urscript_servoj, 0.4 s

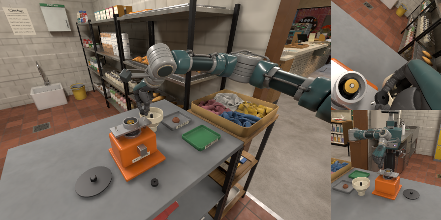R joints 98 23 -85 87 60 -90 77, 638 -12 194, 0 0 -100, 97 -26 0, 10, tips 15 29 124, 16 64 125, 7 45 63, -10 43 56, -22 42 51. Torso joints 647. Base. Camera 262 326 467, 55 -69 -48, -79 -62 -1
servoj([1.7097, 0.3934, -1.4901, 1.5184, 1.0547, -1.5788, 1.3489])
rq_move(229)
set_thumb([0.015, 0.029, 0.124])
set_index([0.016, 0.064, 0.125])
set_middle([0.007, 0.045, 0.063])
set_ring([-0.010, 0.043, 0.056])
set_little([-0.022, 0.042, 0.051])
set_torso([0.647])
set_base([0.000, 0.000, 0.0000])

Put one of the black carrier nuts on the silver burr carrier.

servoj([1.7031, 0.3925, -1.4927, 1.5238, 1.0487, -1.5772, 1.3565])
rq_move(255)
set_thumb([0.017, 0.046, 0.119])
set_index([0.018, 0.047, 0.120])
set_ring([-0.010, 0.042, 0.056])
set_little([-0.021, 0.041, 0.051])
set_base([0.000, 0.000, -0.0001])
